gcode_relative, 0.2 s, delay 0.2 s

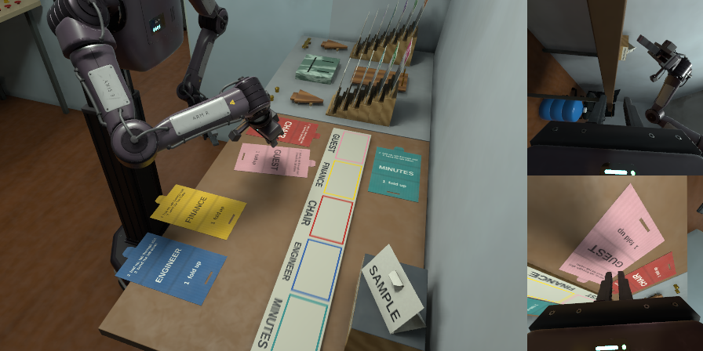R 440 6 78, 12 45 -89, -87 48 13, 10. L 222 61 1, 65 -76 0, 0 0 100, 30. Base. Camera 728 -905 783, -24 71 -66, 95 33 0

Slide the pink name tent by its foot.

T1 G91 G1 X0.5 Y7.0 Z-18.3 A-1.4 B-1.9 C2.6 S10.0
T2 G91 G1 X0.0 Y0.3 Z0.0
